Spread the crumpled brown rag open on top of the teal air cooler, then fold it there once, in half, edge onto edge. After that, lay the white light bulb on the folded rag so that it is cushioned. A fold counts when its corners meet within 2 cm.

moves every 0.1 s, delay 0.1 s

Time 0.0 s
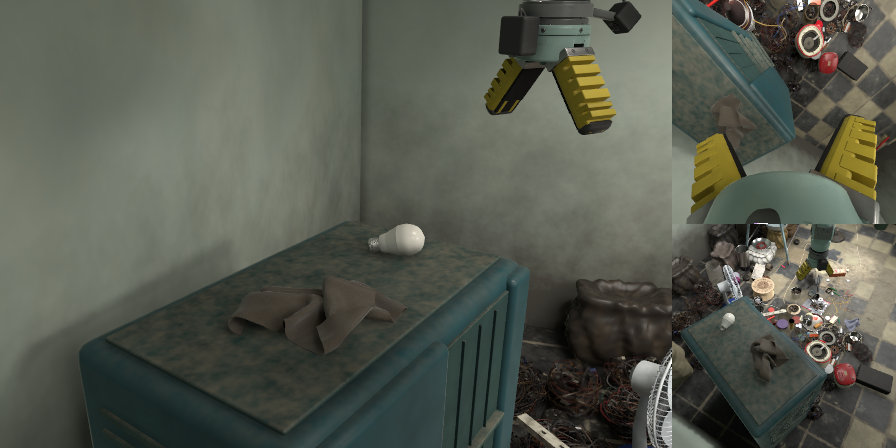C520 R553525406499600500547501411087e594479410

hold
R498498502501498500500
R494494504502494501500
R489490507503490502500
R485487510505486503500
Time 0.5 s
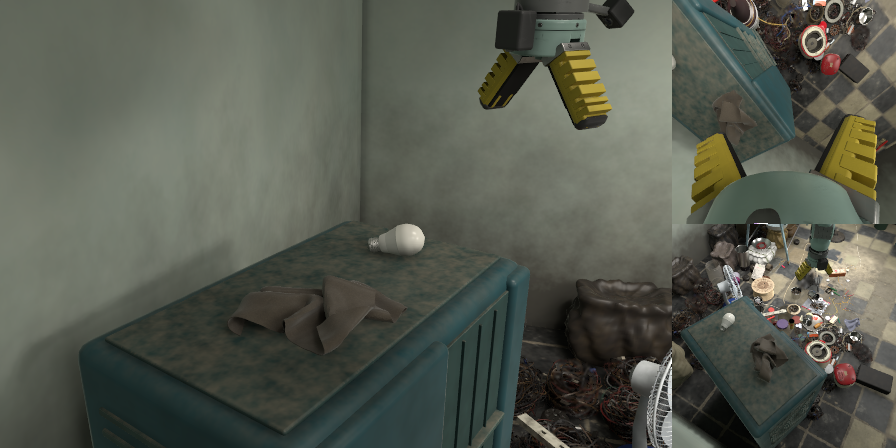C520 R551523407498600502552503414087e593479410

R482484512506484504500
R481483513506483504500
R481484513507483503500
R482485512507483503500
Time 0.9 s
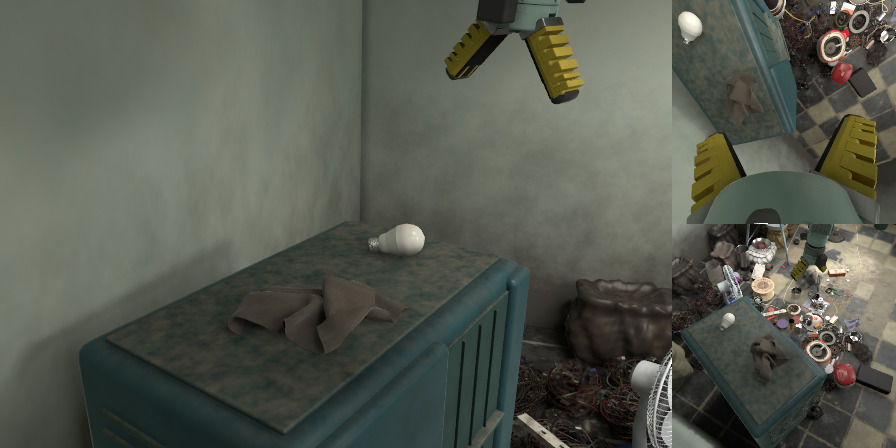C520 R544517413491599509570513430087e588475410

R481484512507483503500
R481483513508483503500
R481482513509483502500
R482482513509483501500
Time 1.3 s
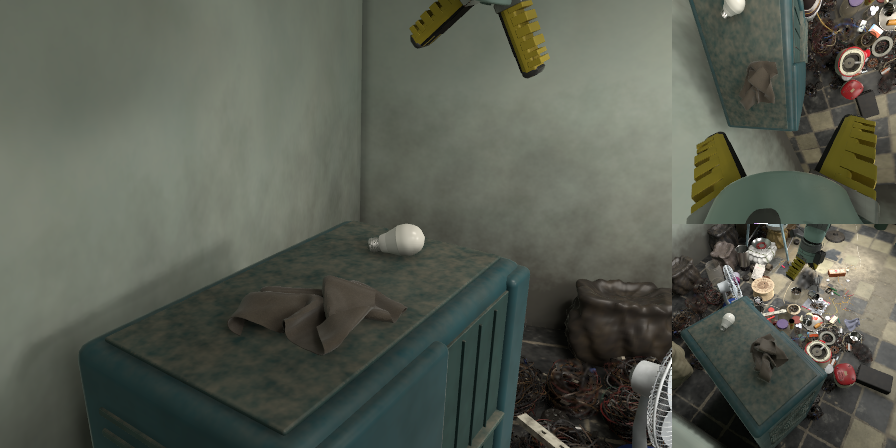C520 R535508419483597518586523455087e582470409

R482482512508484501500
R481482512509484500500
R481481512510484500500
R482482512509484500500
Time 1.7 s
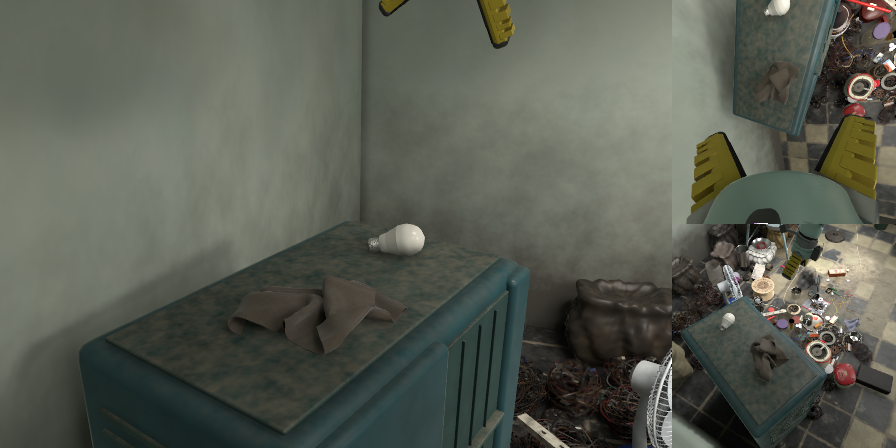C520 R527500424478594526594528481087e576467407

R482482513509484500500e484496496
R481482512510484500500e483500496
R481483511511484499500e482500494
R481483512511485499500e483498493
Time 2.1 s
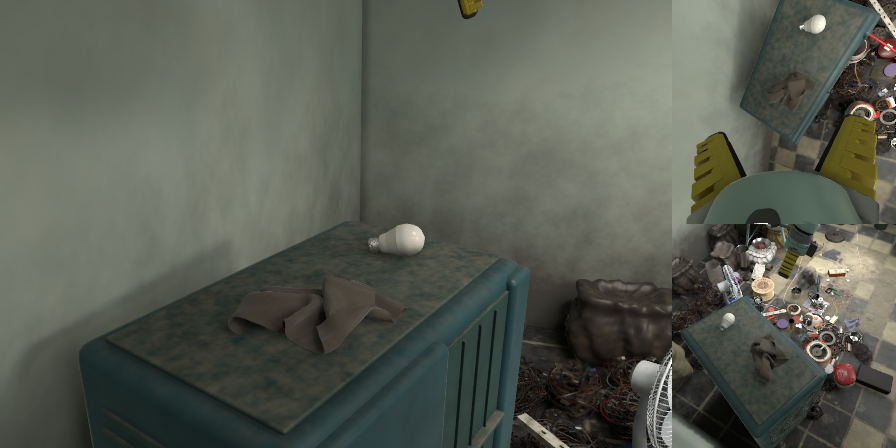C520 R520494429472591532596528505087e570466406

R481482512511485499500
R482483513511485498500
R481482513512485498500
R481481512512485499500
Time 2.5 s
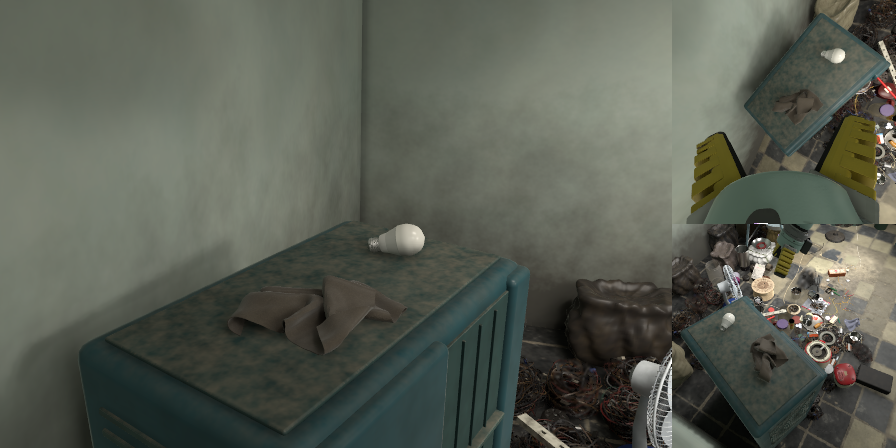C520 R512486434467586539593522530087e563464403

R482482511512486498500
R481482512512486498500
R481482512512486497500
R482482512512487497500
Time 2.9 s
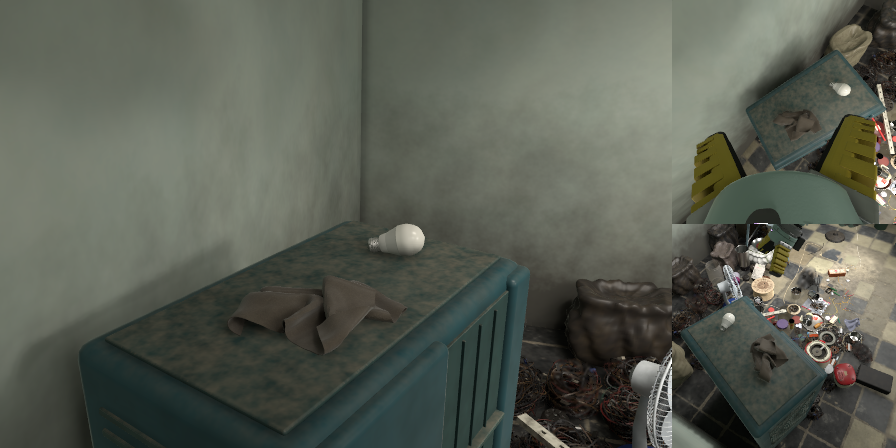C520 R504479440461580545584511553087e555459399

R484485509511489498500
R489489508509492499500
R493494505505495500500
hold
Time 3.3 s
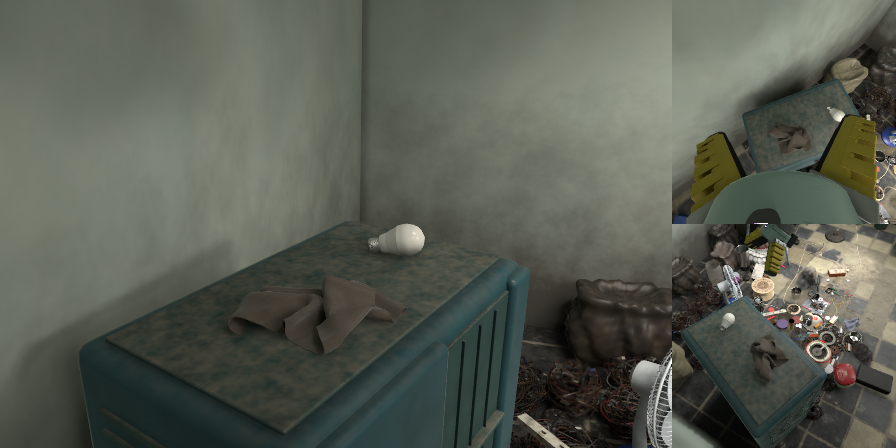C520 R498473443457575550575500566087e549455396

hold
hold
R500501500
R500503500e500504500
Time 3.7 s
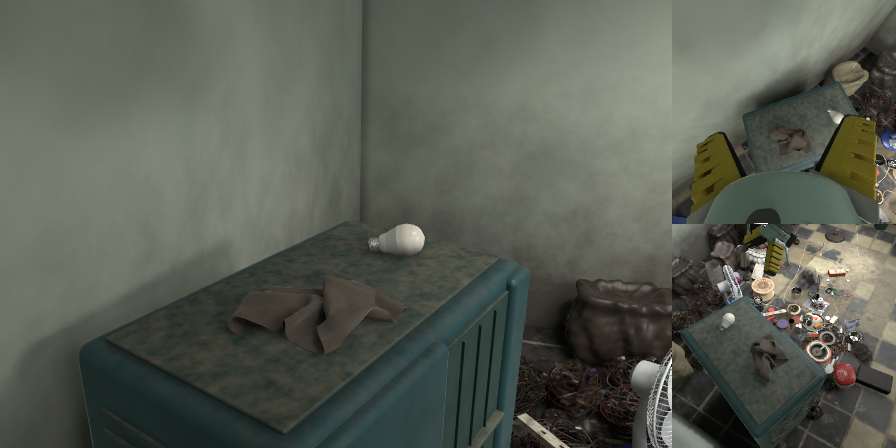C520 R497473444456575550575500566087e549455397

R500507500e500507500
R500510500e500510500
R500512500e500513500
R500516500e500517500
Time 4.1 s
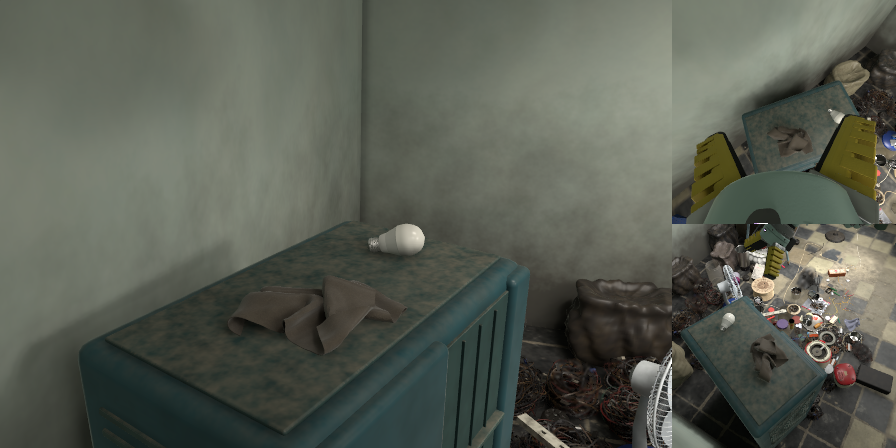C520 R497476444456574550575500566087e549458397

R500519500e500519500
R500522500e500522500
R500525500e501525500
R500528500e501527500
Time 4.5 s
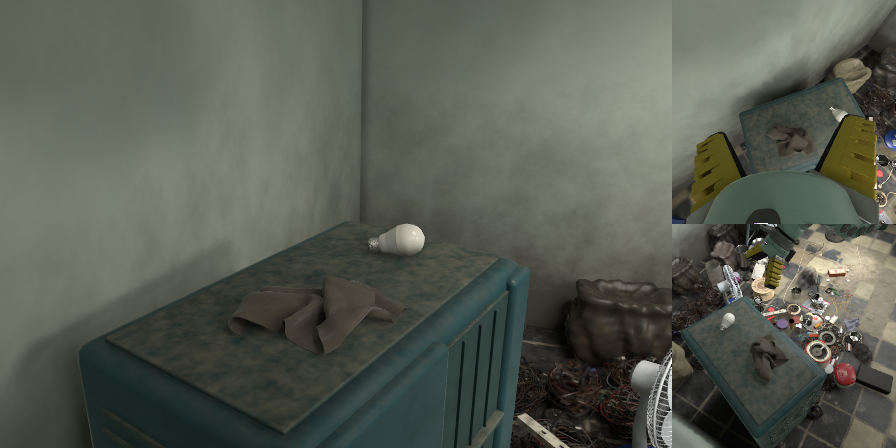C520 R497485444456574550575500566087e549466397

R500527500e501526500
R500524500e501524500
R500523500e500523500
R500522500e500523500
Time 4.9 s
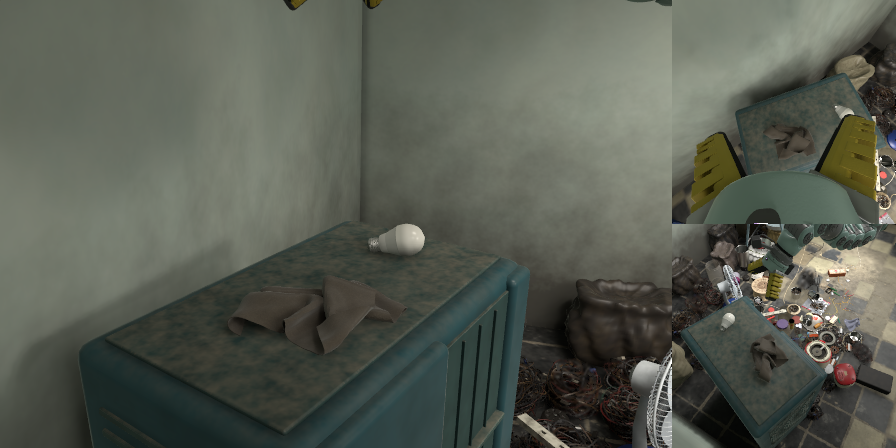C520 R497498444456574550575500566087e550480397

R500523500e500523500
R500523500e500523500
R500523500e500523500
R500522500e500523500
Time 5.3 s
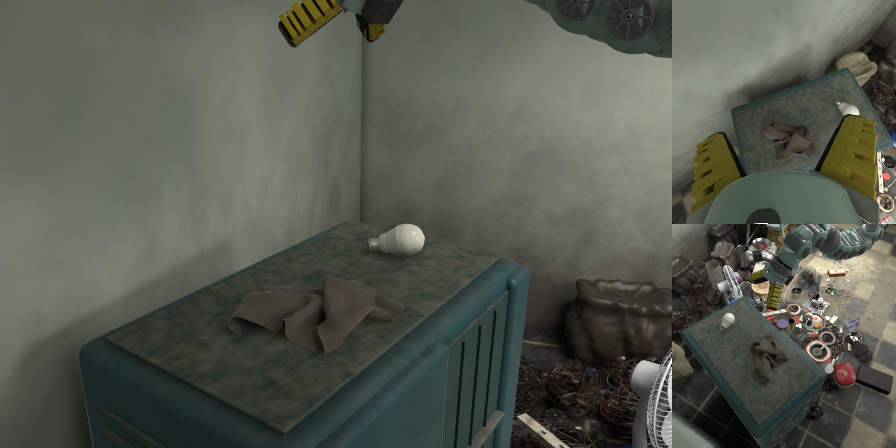C520 R497507443456574550575500566087e550487397

R500523500e500523500
R500522500e500522500
R500522500e500522500
R500522500e500523500
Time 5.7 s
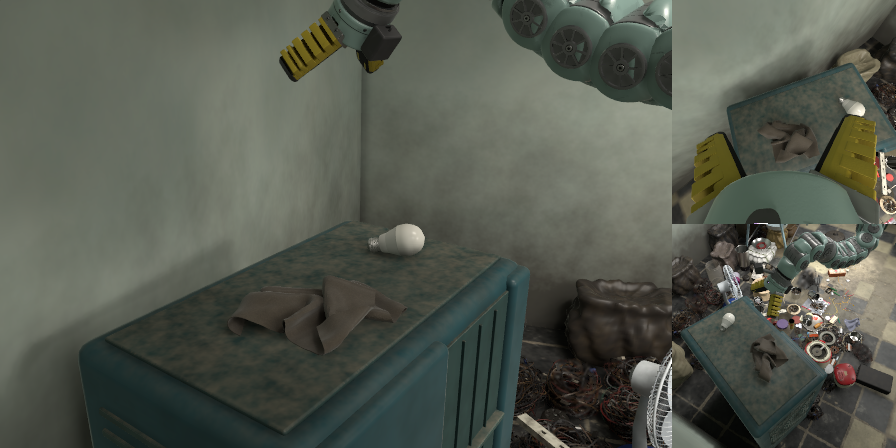C520 R497516444456574550575500566087e550497397

R500522500e500522500
R500522500e500522500
R500521500e500521499
R500522500e500522500
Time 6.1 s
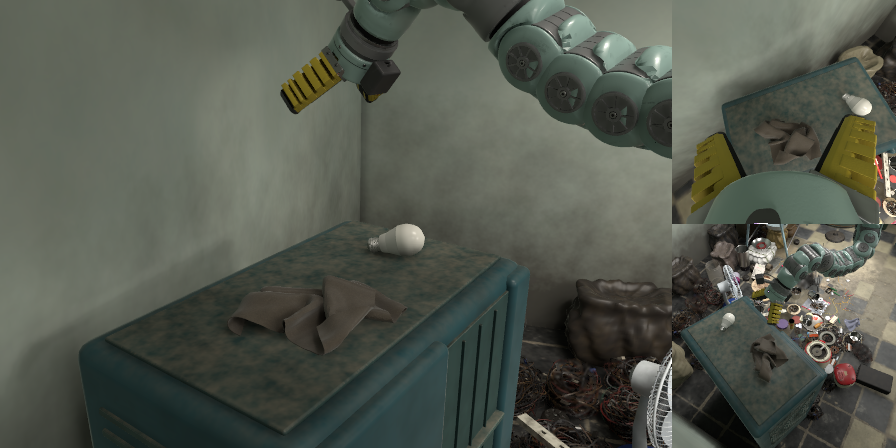C520 R497527444456575550575500566087e550509397

R500522500e500523500
R500523500e500523500
R500523500e500523500
R500523500e500523500
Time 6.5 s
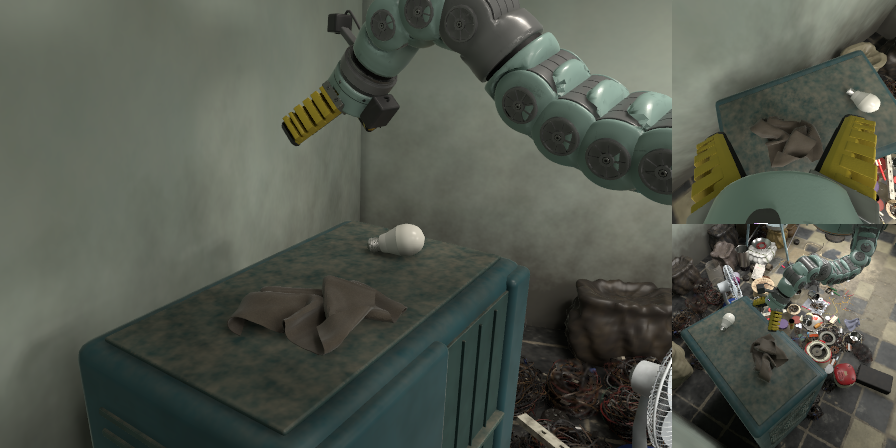C520 R497536444456574550575500566087e550517397

R500522500e500522500
R500521500e500521500
R500521500e500521500
R500521500e500521500
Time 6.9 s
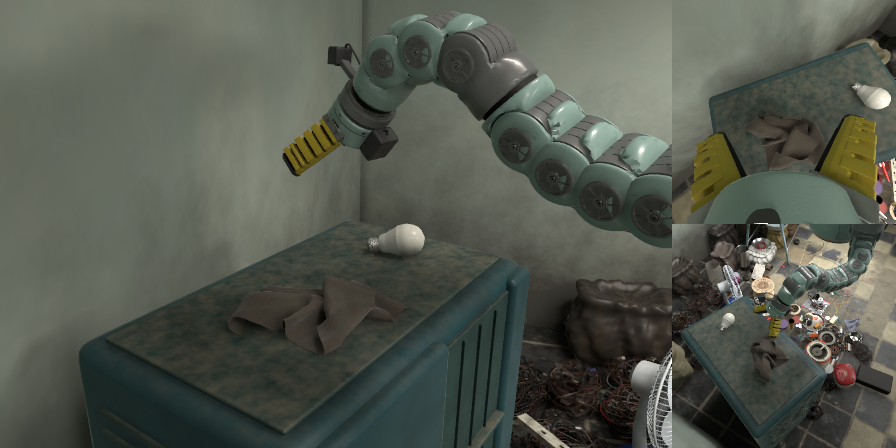C520 R497545444456574550575500566087e550526397

R500521500e500521500
R500521500e500522500
R500522500e500522500
R500522500e500522499
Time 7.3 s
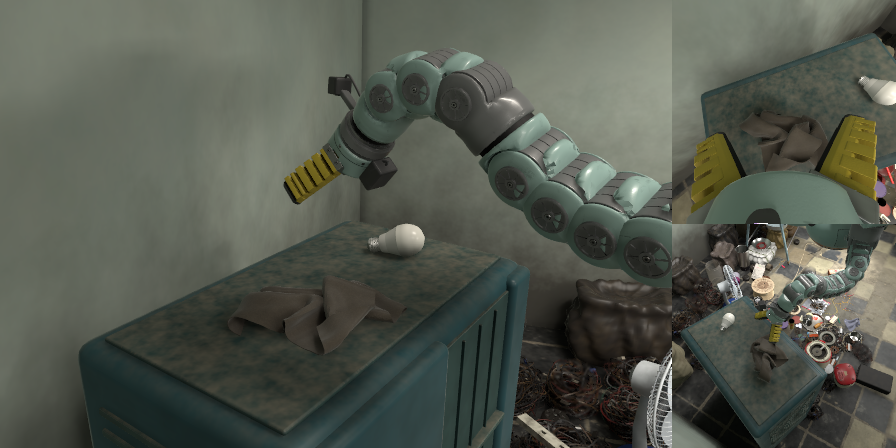C520 R497555444456574550575500566087e550536397

R500522500e500522499
R500522500e500522500
R500521500e500522500
R500518500e499520500
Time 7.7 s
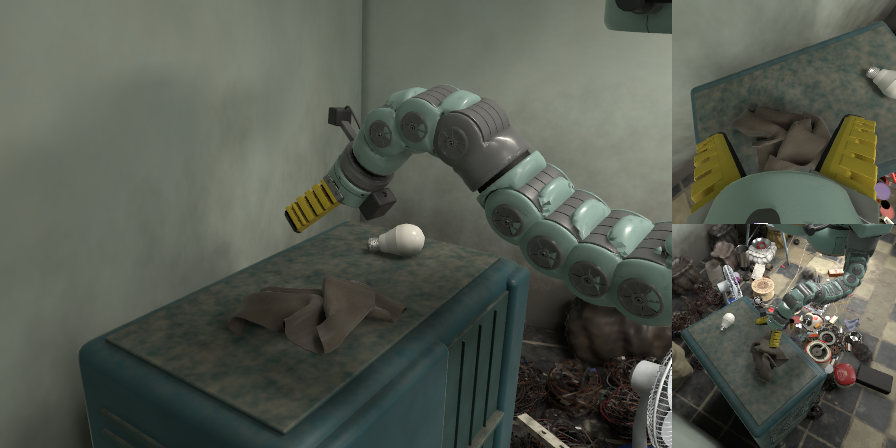C520 R497565444456574550575500566087e550547397

R500515500e498517499
R500512500e499512499
R500509500e501509500
R499506500
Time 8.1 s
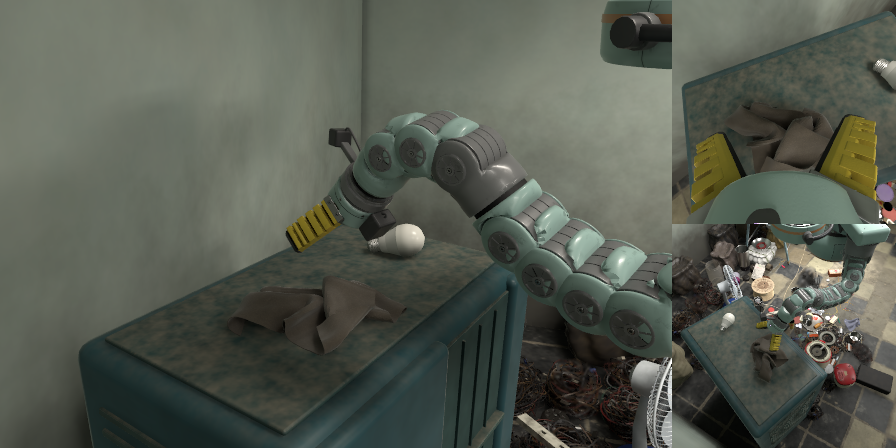C520 R497570444456574550575500566087e549552397

hold
R500501500
hold
hold
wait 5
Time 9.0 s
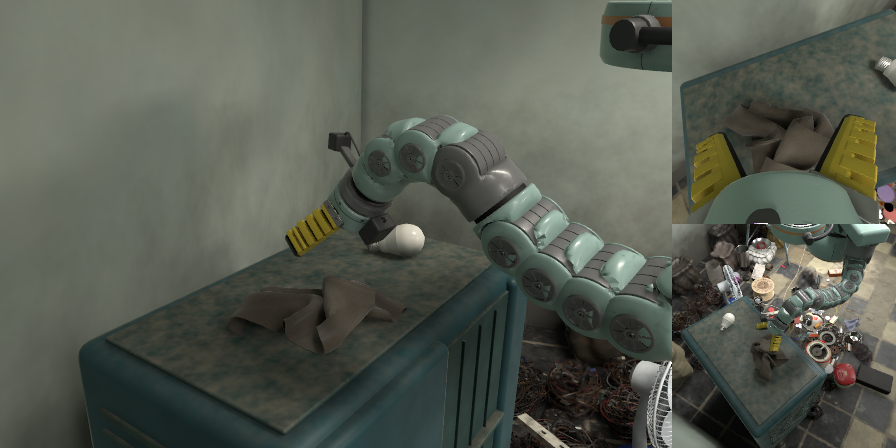C520 R497572444456574550575500566087e549554397

hold
R497510502500497499485
R493518504499494498466
R494518504498495498500e498507507
R496513502498497498500e499508508
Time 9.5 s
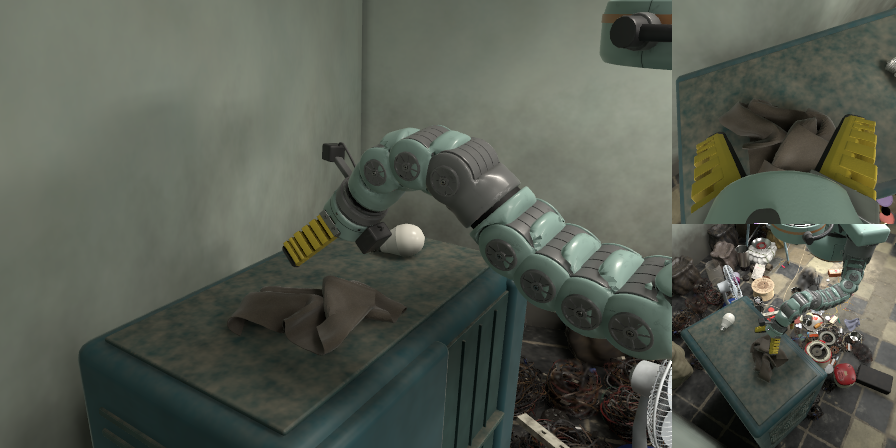C520 R495577445455576546571499570086e549556399

R498510501498498498500e500509509
R498510502498498499500e500507508
R497511503498498499500e499507508
R497511502498498498500e499507508
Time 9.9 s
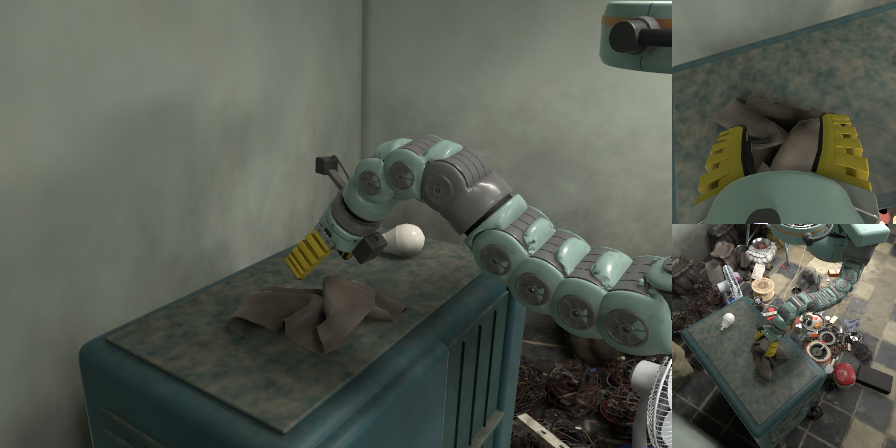C520 R494581445455578543569499572062e548558401

R497509501498498499500e500507508
R498509502498498500500
R498510502498498499500
R498513502497498497500e502496508
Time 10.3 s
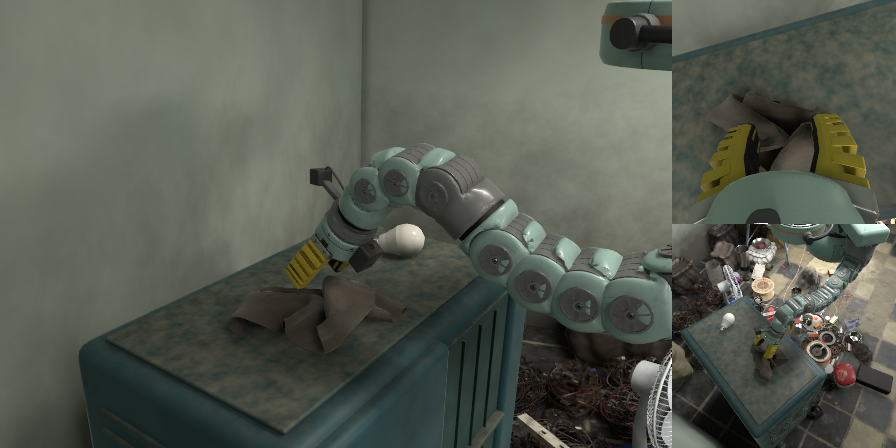C520 R493586446456580540567500574054e548560405

R496520501495497495500
R497524502495498494500
R499520501497499496500
R501516500
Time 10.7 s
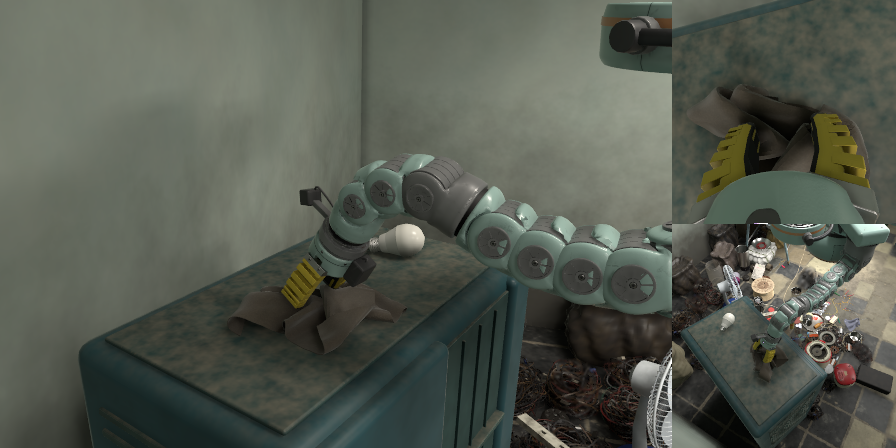C520 R491594447461585534565499576054e547558408

R501514500499500500497
R500512499
hold
hold
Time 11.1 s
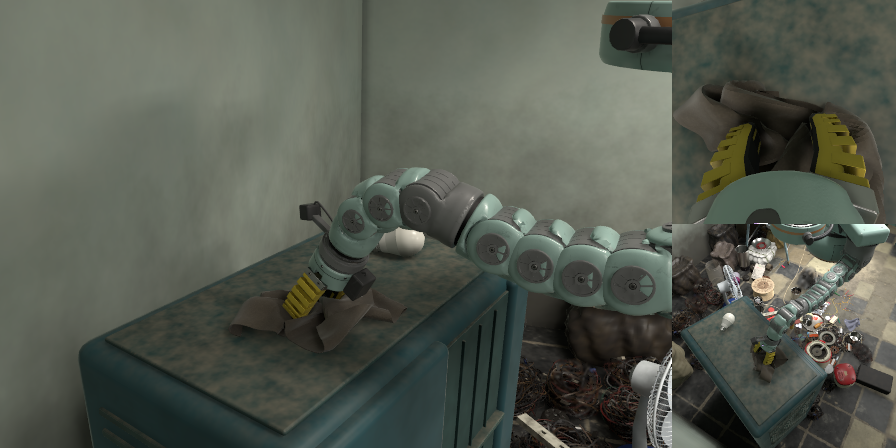C520 R491598447461585534565500576053e547560408

hold
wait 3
R503503499499504499500
R506503499499508499500
R508503499500510499500
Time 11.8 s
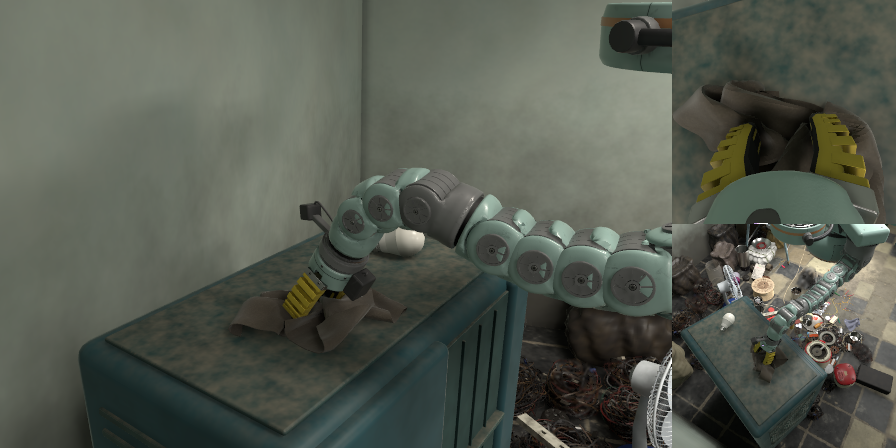C520 R492598447462586535568500574053e547561407

R508503499500511500500
R508503499499512500500
R509503499499513499500
R509503499499513499500
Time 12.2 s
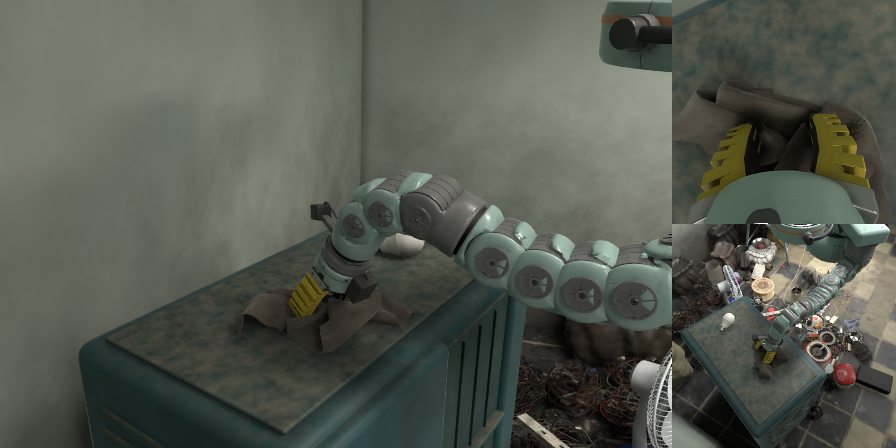C520 R495598447467586540577500564053e546562405

R508502498500512499500
R509502498500512499500
R509502498499512499500
R509502499499513499500
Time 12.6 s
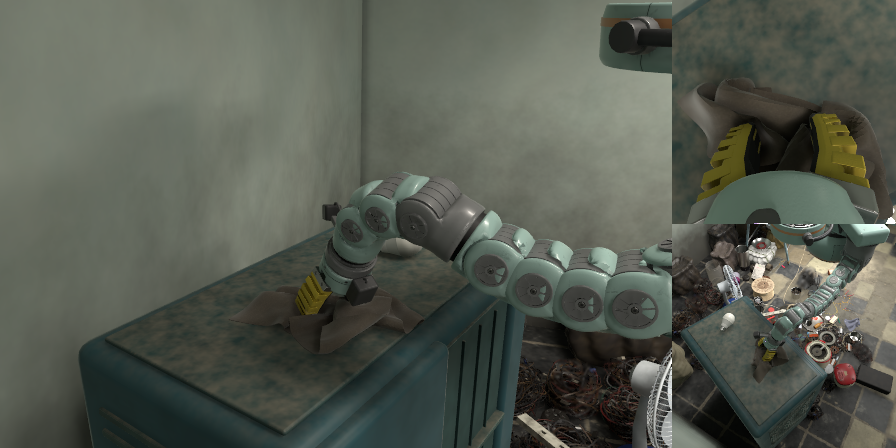C520 R499598446476586545588500547053e545563401

R509502499499513499500
R509502499499512500500
R509502499499512500500
R509502498499512499500
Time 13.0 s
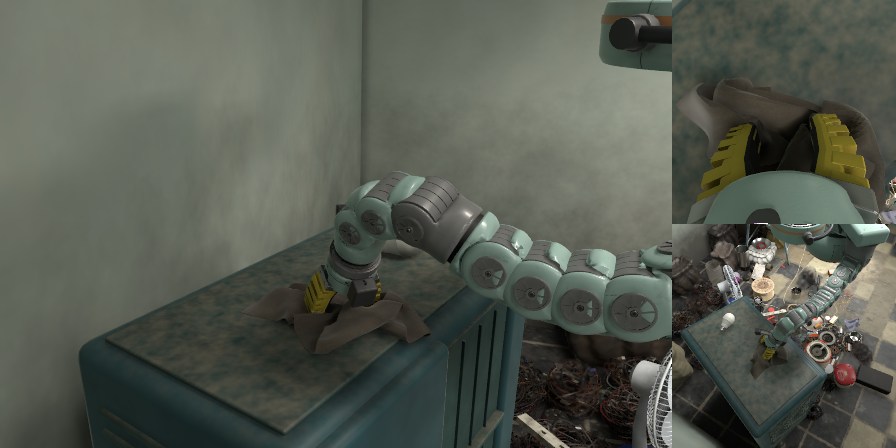C520 R501598446484587547595500532053e544563400

R509502497499513499500
R509502498499513500500
R509502499499512500500
R509502499499512499500
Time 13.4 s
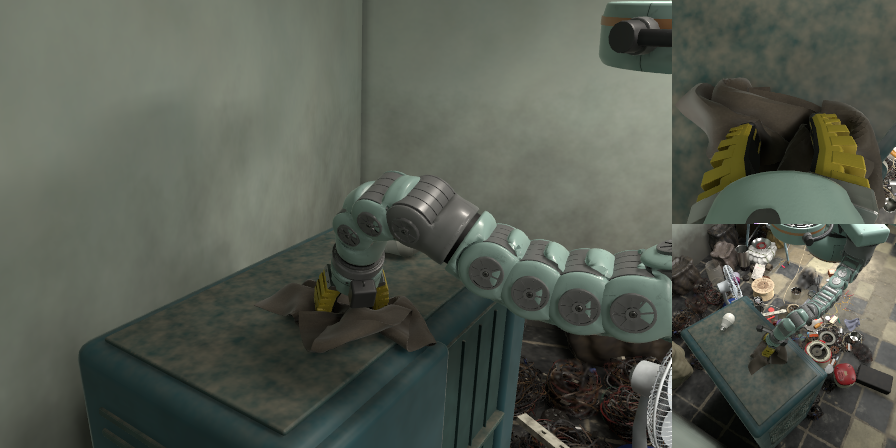C520 R505598446493587548599500515053e543562399

R509502498499513499500
R509502497498513500500
R509502498498512500500
R510502499499512499500
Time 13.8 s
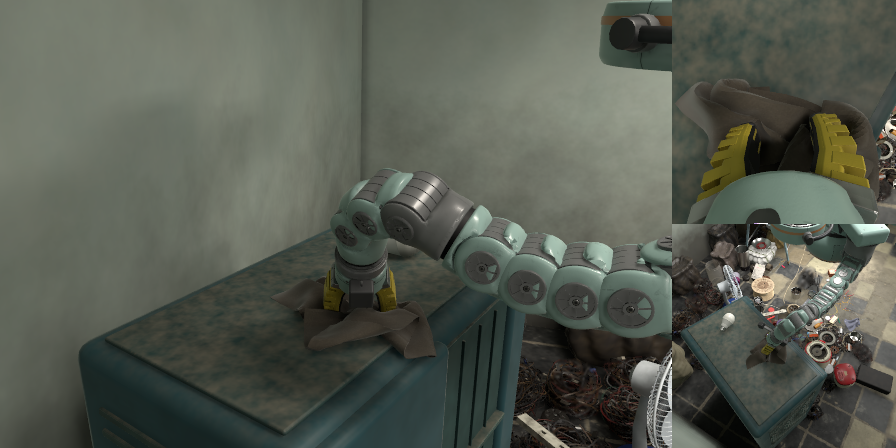C520 R509598445502588547600500494053e541559398

R510502499499512499500
R509502499499512500500
R509502499499512500500
R509502498499512500500
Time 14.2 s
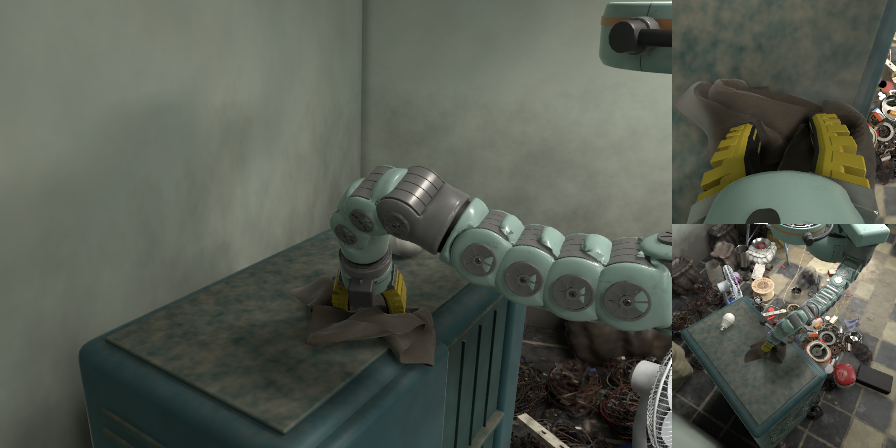C520 R512598445510589545598500479053e541558399

R510502498499512500500
R510502499499512500500
R510501499499512500500
R508494498502510499500
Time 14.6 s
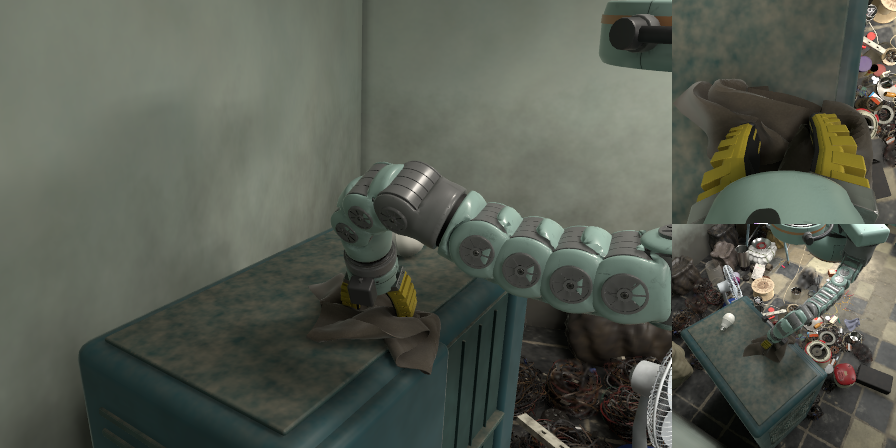C520 R516598444518589541592500460052e540555399

R506485497506506497500
R502477497509499496500e493495481
R498473498509493496500e494494479
R496476497507487497500e499498480
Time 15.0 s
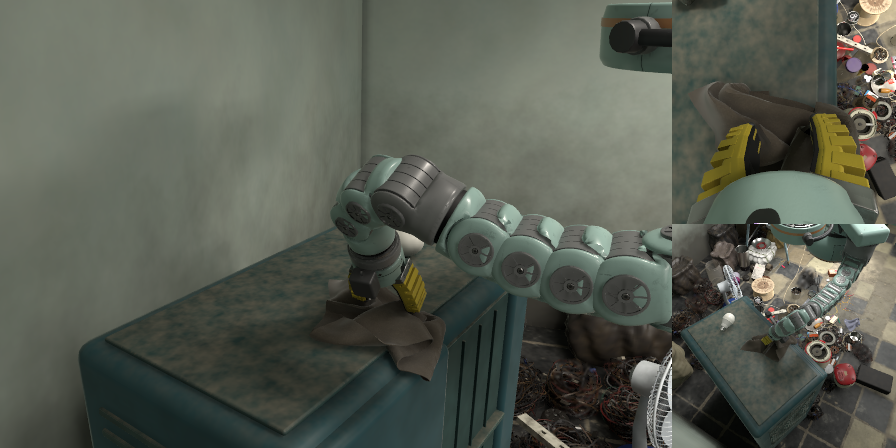C520 R518593443523586546589500455053e539554395

R494481499505483498500e502502485
R493483499504481498500e505502489
R492483500503481499500e506496490
R492484499502481499500e506494492
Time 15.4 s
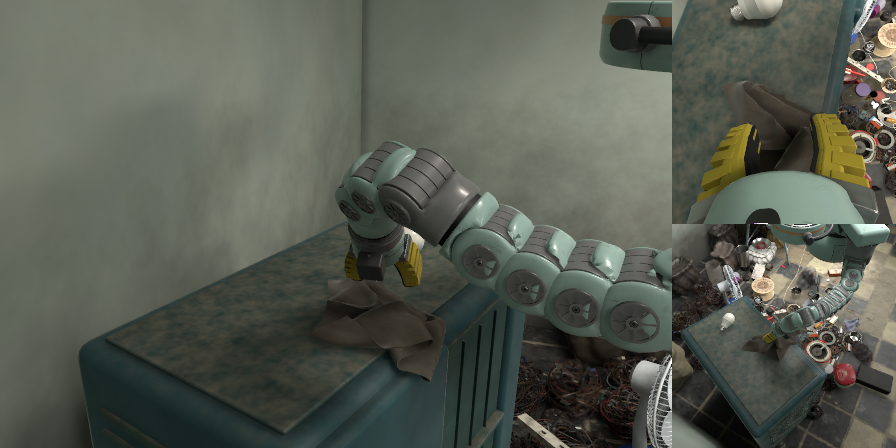C520 R516584442513581557597500477053e540554389

R493484499502483499500e507494494
R494487500503486500500e506496495
R496491500502490500500e505496496
R498495500501495500500
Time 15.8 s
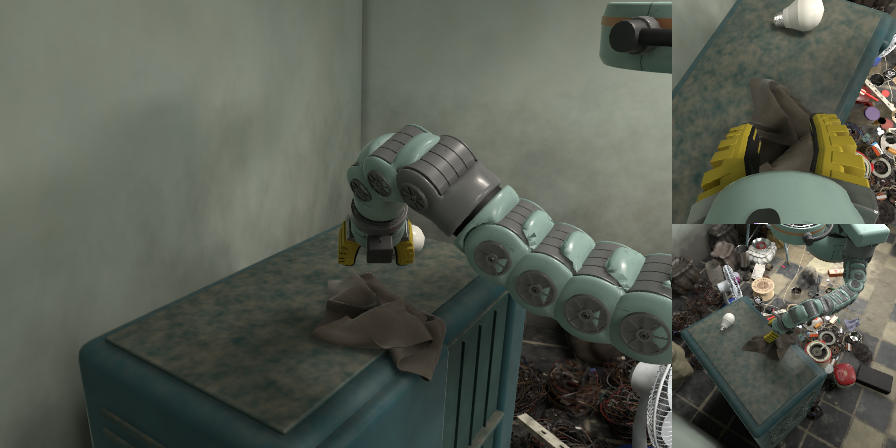C520 R513577442499579561600500502053e542551386

hold
R500500500
hold
R500501500500499500495
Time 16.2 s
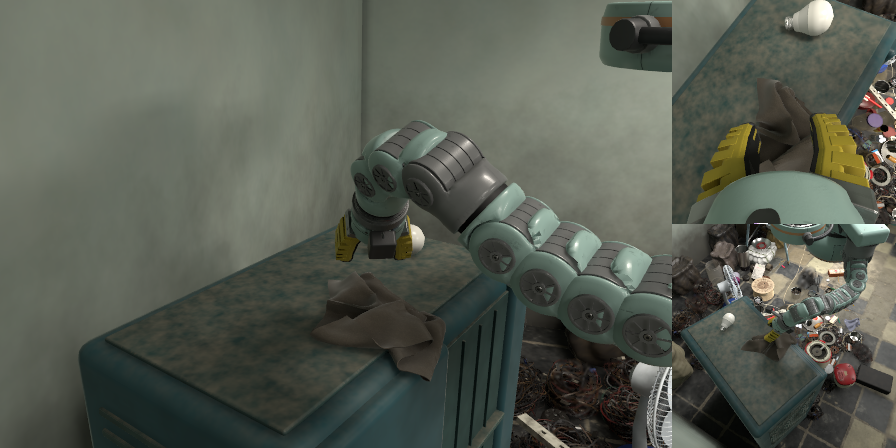C520 R512576442496579562600500506053e543551385

R498502500499496500500
R495504500499493500485
R492505500499489499500
R490507500499485499478
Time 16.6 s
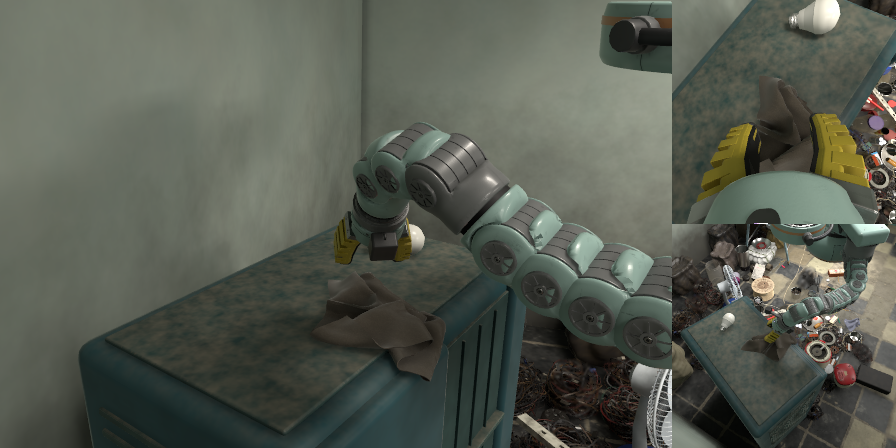C520 R511577442493579561599500512050e544551386

R489508501499483500500
R489509501498482500483e509508512
R490509500498483499500e508511515
R489510500498483499487e508513517
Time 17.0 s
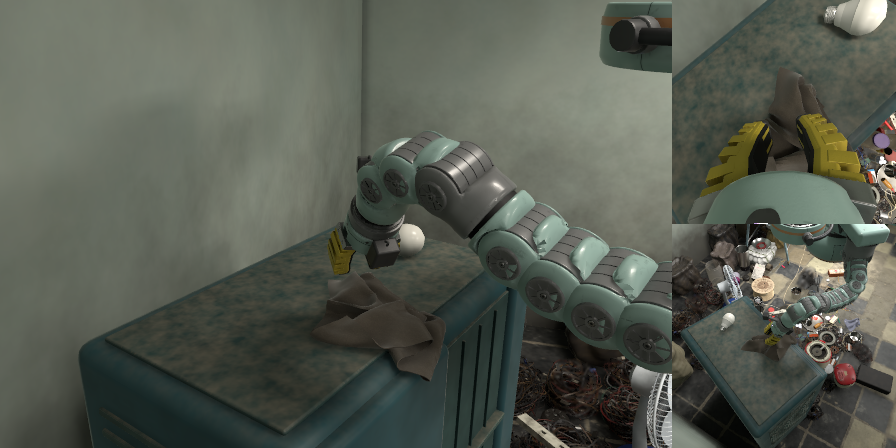C520 R507580442480581555594499535026e547554389

R489516500496483499500
R491521502495484498500
R493524502495488497500
R495524501495492497500
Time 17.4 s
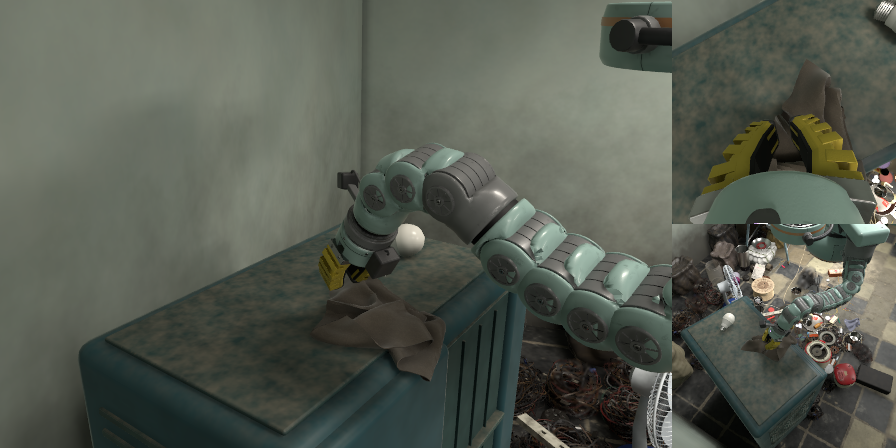C520 R502587443469584545582500557015e549558395

R498520500497496498500
R500516500499498499500
R500515500e503514505
R500513500e503514505
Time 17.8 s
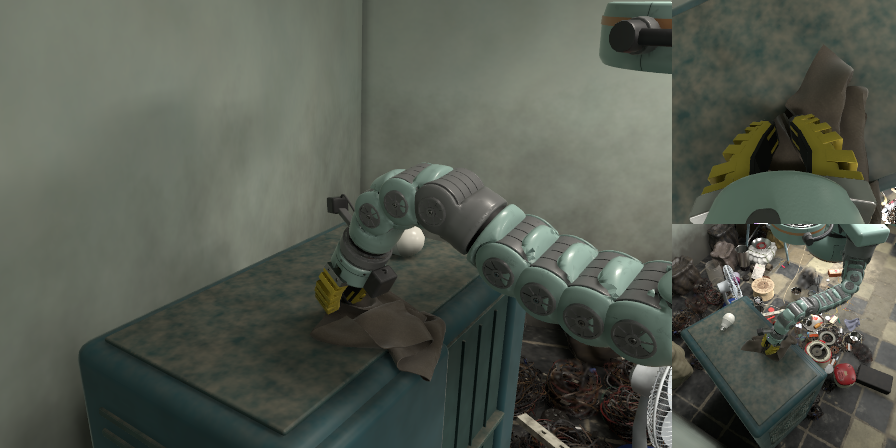C520 R501595443468587539577500564015e549560397

R500509501e503508502
hold
R500500500500500500497
hold
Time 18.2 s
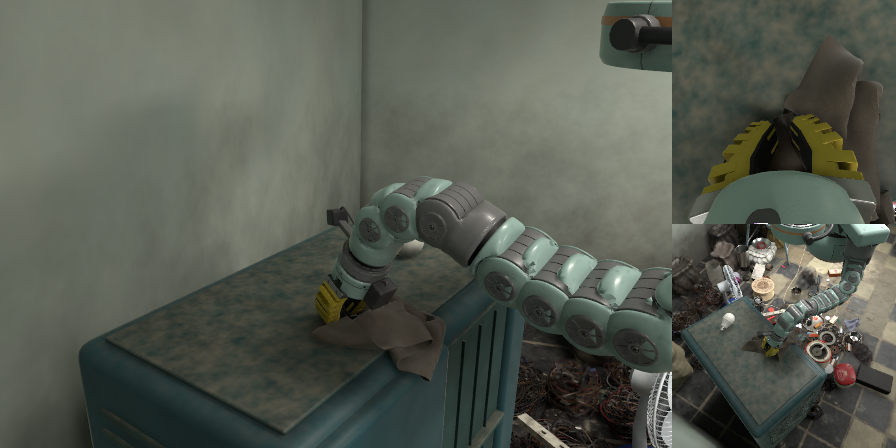C520 R501599443468587539577500564015e549564399

hold
hold
hold
hold
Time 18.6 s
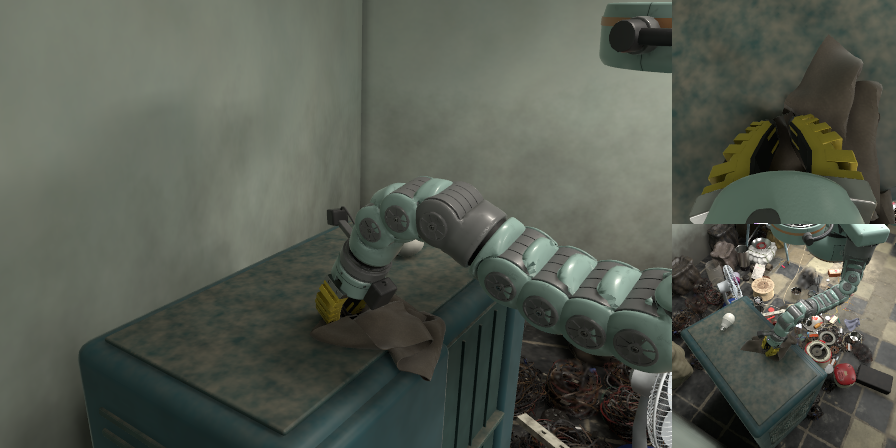C520 R501599443468587539577500564014e549564399

hold
R500501500
R500502500
R500502500
R500502500
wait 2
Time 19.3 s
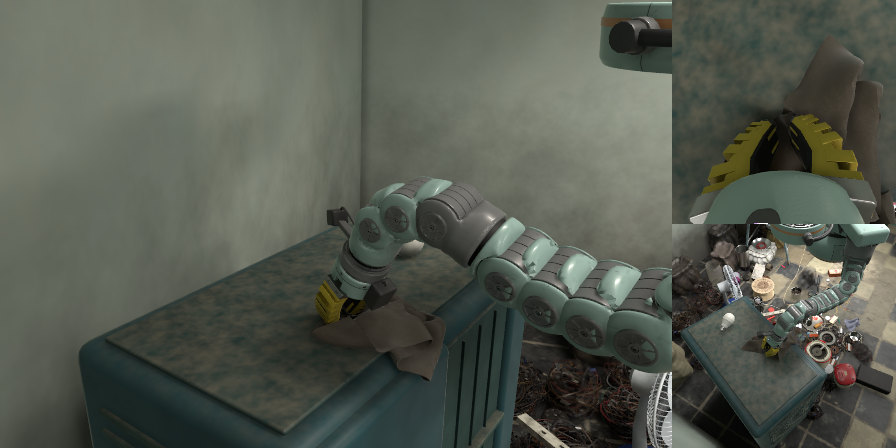C520 R501599443468586539577500564014e550564399

R494502491500498500500
R488502481500496500500
R483502474500494500500
R481503473500493499500
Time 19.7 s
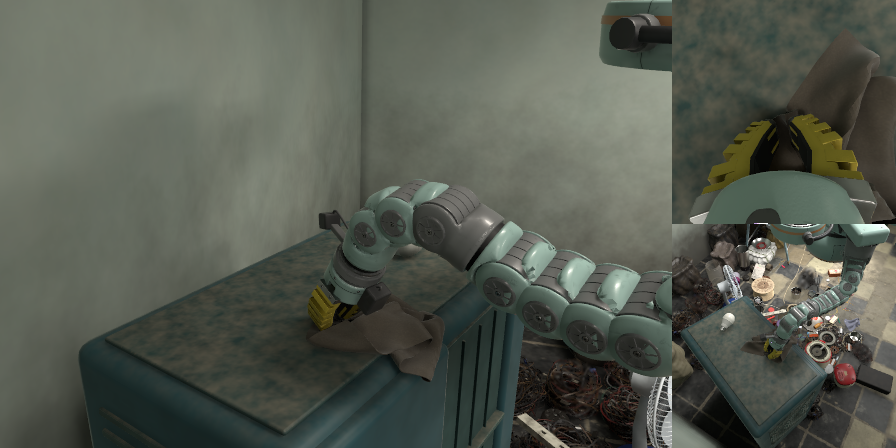C520 R497599438466586537574500567014e549564397

R479503473500493499500
R477503473499493500500
R477503476500493501500
R476503479502493502500
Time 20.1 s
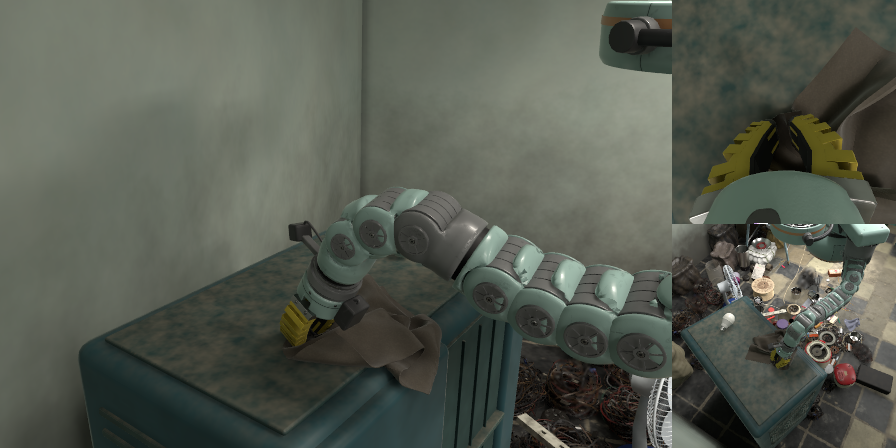C520 R486599426461586533566500575014e542563389

R477503484504495504500
R477502487505495506500
R478503491506496508500
R478503492507496509500
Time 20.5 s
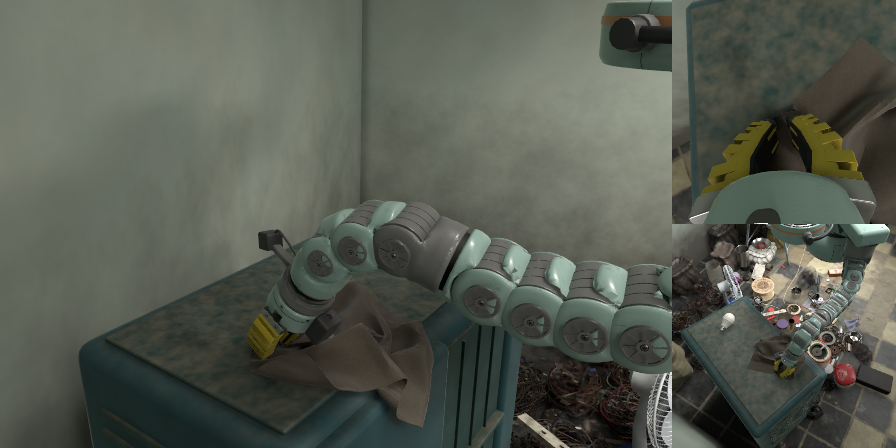C520 R476599421452580536560500580014e538562384

R478503492507496509500
R479502493506497509500
R482498493506497508500
R486492494506497507500
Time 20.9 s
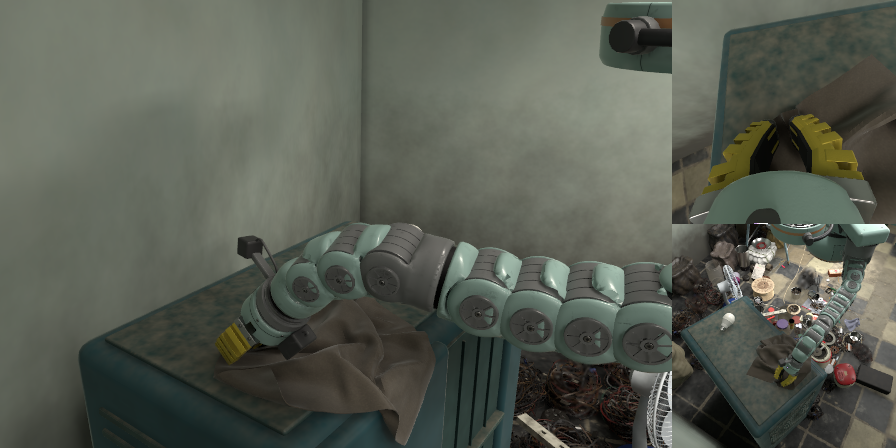C520 R468598418442571540557500582014e537563382

R496479497504499505500e503499494
R507467500502501503500e507498497
R514462502501501502500
R520465505500502501500
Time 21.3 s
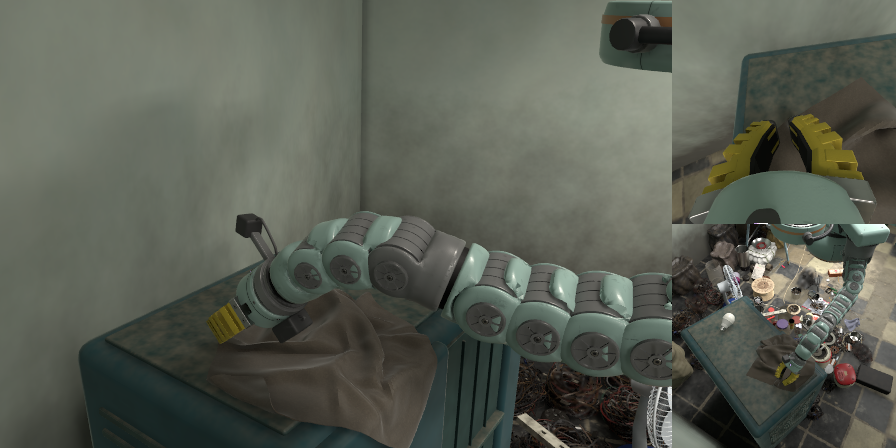C520 R469586417437564543556500583014e539563380

R523468506500503500500
R520474505
R514480505500502499500
R507490504
